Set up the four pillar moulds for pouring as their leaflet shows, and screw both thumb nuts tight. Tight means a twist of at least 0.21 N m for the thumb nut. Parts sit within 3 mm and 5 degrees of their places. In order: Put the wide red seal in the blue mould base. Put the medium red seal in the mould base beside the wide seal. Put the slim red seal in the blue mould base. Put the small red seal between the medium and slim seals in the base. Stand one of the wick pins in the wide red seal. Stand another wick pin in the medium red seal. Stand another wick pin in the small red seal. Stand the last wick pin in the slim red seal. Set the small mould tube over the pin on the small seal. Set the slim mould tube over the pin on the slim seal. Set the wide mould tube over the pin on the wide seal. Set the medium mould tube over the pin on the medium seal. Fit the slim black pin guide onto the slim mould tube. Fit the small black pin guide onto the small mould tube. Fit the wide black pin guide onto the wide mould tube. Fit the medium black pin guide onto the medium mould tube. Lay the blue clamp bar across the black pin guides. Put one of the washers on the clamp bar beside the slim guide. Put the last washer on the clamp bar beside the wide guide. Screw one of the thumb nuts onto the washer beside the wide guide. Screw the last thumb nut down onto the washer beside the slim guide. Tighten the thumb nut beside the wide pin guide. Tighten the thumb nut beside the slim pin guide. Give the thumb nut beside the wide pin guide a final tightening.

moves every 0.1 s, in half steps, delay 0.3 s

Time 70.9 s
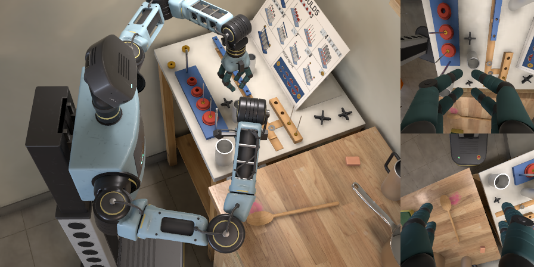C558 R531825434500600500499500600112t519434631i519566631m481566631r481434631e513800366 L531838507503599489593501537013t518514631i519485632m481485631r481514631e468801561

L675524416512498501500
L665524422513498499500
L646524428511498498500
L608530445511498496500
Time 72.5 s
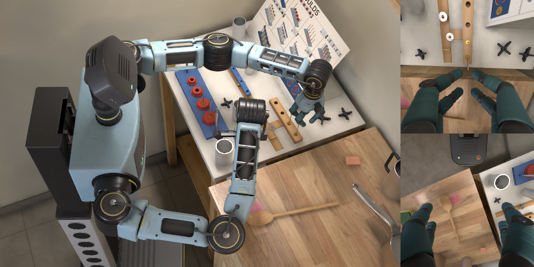C558 R530825434500600500499500600112t519434631i519566631m481566631r481434631e513800366 L583850483501600501592499540013t518514631i519485632m481485631r481514631e511802510

L498538498
L498538498
L496536499
L496532501
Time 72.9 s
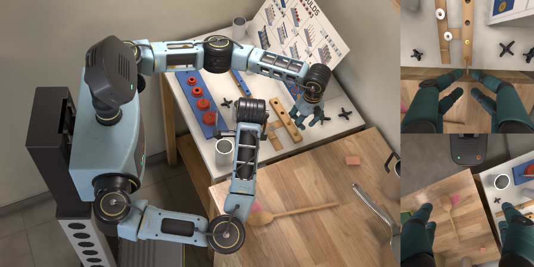C558 R530825434500600500499500600112t519434631i519566631m481566631r481434631e513800366 L583855483501600501592499540013t518514631i519485632m481485631r481514631e511804510

L496532501
L496532501
L496532499
L496532499
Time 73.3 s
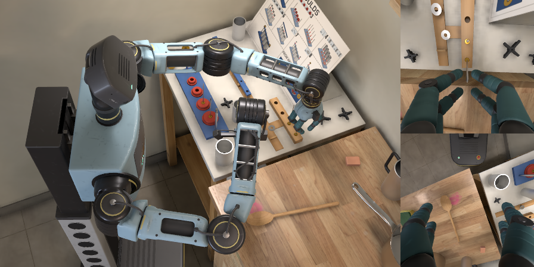C558 R530825434500600500499500600112t519434631i519566631m481566631r481434631e513800366 L583861483501600501592499540013t518514631i519485632m481485631r481514631e511807509

L496532499
L496530499
L496522499
hold
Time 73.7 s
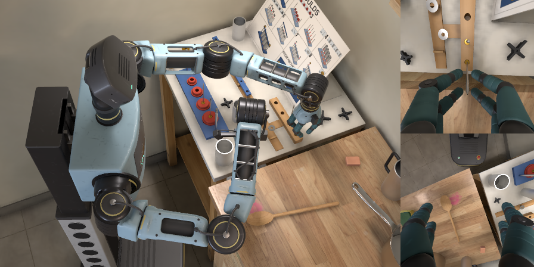C558 R530825434500600500499500600112t519434631i519566631m481566631r481434631e513800366 L583866483501600501592499540013t518514631i519485632m481485631r481514631e511809509

hold
hold
hold
hold
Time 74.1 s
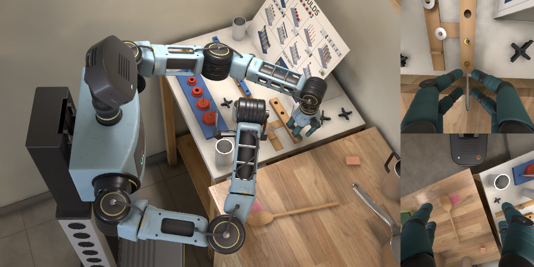C558 R530825434500600500499500600112t519434631i519566631m481566631r481434631e513800366 L583870483501600501592499540013t518514631i519485632m481485631r481514631e511810508

hold
L494498501
hold
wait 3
L496498501
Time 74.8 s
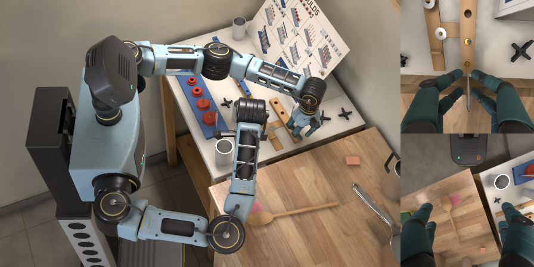C558 R530825434500600500499500600112t519434631i519566631m481566631r481434631e513800366 L583870483501600501592499540013t518514631i519485632m481485631r481514631e511811508

L497498504
hold
hold
L496498501
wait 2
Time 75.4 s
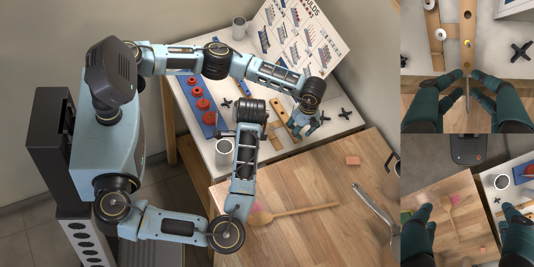C558 R530825434500600500499500600112t519434631i519566631m481566631r481434631e513800366 L583870483501600501592499540013t518514631i519485632m481485631r481514631e510811509

hold
Lt500496500i500506499m500506499r500496500
hold
Li500506500m500506500
Lt500496500i500505500m500505500r500496500
Lt500496500i500504500m500504500r500496500
Lt500496500i500505500m500505500r500496500
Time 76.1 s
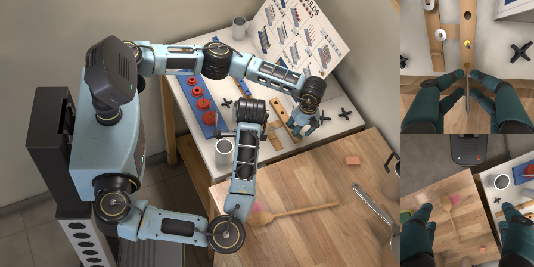C558 R530825434500600500499500600112t519434631i519566631m481566631r481434631e513800366 L583870483501600501592499540007t518512631i519488631m481489631r481512631e510811509

L496496499t500501500i500501500r500496500
L496486499t500499500i500503499m500501500r500499500
L496474499m500501499r500499499
L496464499
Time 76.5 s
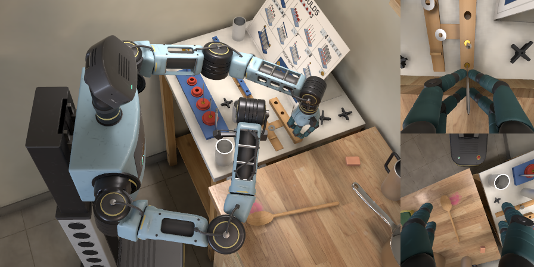C558 R530825434500600500499500600112t519434631i519566631m481566631r481434631e513800366 L583870483501600501592499540000t518508631i519492632m481493631r481508631e510811509

L496462499i500502499
L496470499
hold
L496492499500500502500
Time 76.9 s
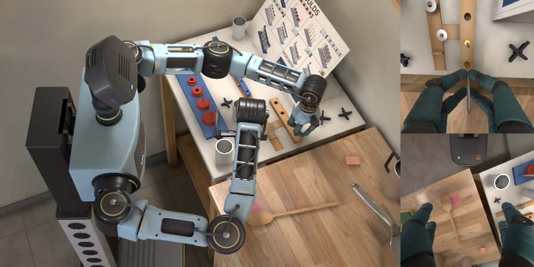C558 R530825434500600500499500600112t519434631i519566631m481566631r481434631e513800366 L583867483501600501592499540001t518509632i519492632m481494631r481508631e511810509

hold
hold
hold
L496472499
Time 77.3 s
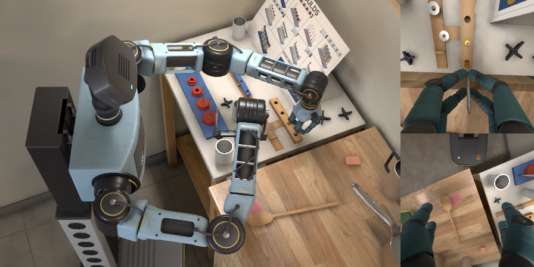C558 R530825434500600500499500600112t519434631i519566631m481566631r481434631e513800366 L583864483501600501592499540001t518509632i519492632m481494631r481508631e511808510

L496444501
L493404503
L484382507
L450392524
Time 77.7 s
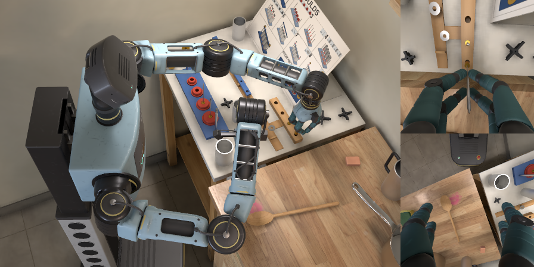C558 R530825434500600500499500600112t519434631i519566631m481566631r481434631e513800366 L583863483500600500592500540001t518509632i519492632m481494631r481508631e511808509

L412418547
L378452564500502500500
L362472575e422512647
L353484577e412506637
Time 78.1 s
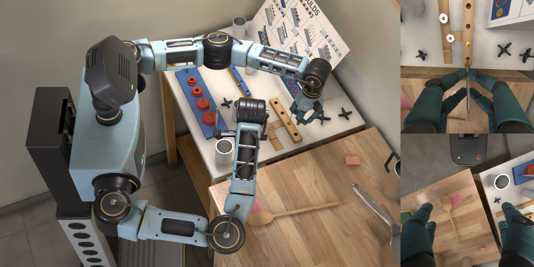C558 R530825434500600500499500600112t519434631i519566631m481566631r481434631e513800366 L582848484501600500592499540001t518509632i519492632m481494631r481508631e511802513

L349488575499502504500e402498625
L348488572e395496611
L349488575e384488602
L351486575
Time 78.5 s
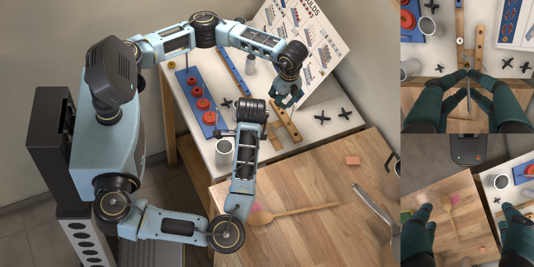C558 R530825434500600500499500600112t519434631i519566631m481566631r481434631e513800366 L563841495503600500592497539001t518509632i519492632m481494631r481508631e500804536

L351486577501502504500
L353486575
L353486575
L354488574499502504500
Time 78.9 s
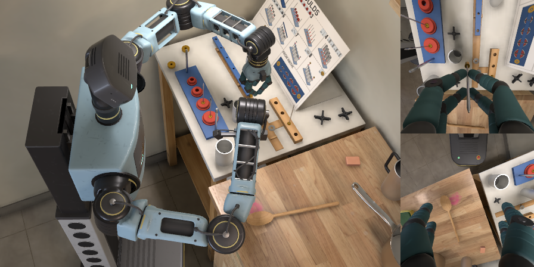C558 R530825434500600500499500600112t519434631i519566631m481566631r481434631e513800366 L540839506503600500592498539001t518509632i519492632m481494631r481508631e482802554

L357488570
L370490563499502504500
L389496552
L423508535
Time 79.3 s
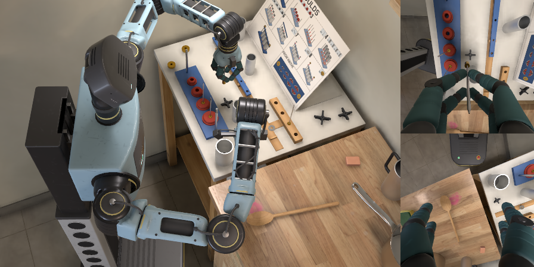C558 R530825434500600500499500600112t519434631i519566631m481566631r481434631e513800366 L518837518503600500593498538001t518509632i519492632m481494631r481508631e458797564

L457524520
L482546508
L493568503
L498592502
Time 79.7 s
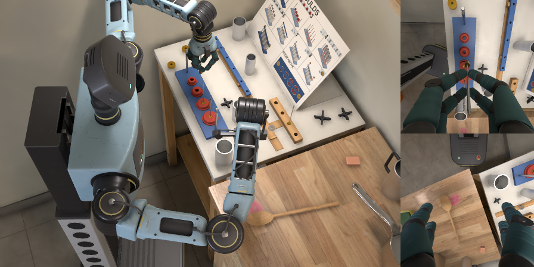C558 R530825434500600500499500600112t519434631i519566631m481566631r481434631e513800366 L500837527502600500593498537001t518509632i519492632m481494631r481508631e433790564

L498606500
L496600497
L496582497
L496552497
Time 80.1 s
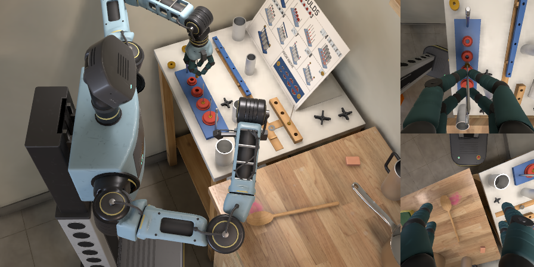C558 R530825434500600500499500600112t519434631i519566631m481566631r481434631e513800366 L499846529501600500593500537001t518509632i519492632m481494631r481508631e430789563

hold
hold
hold
hold
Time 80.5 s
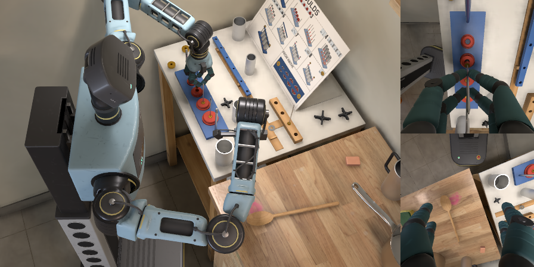C558 R530825434500600500499500600112t519434631i519566631m481566631r481434631e513800366 L499860529500600500593500537001t518509632i519492632m481494631r481508631e432789564

hold
hold
hold
L500500498
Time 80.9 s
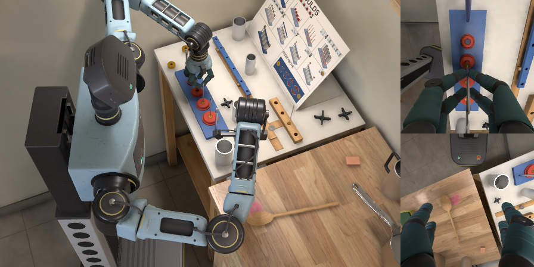C558 R530825434500600500499500600112t519434631i519566631m481566631r481434631e513800366 L498861529501600500593499537001t518509632i519492632m481494631r481508631e432789564

hold
hold
L498498498
hold
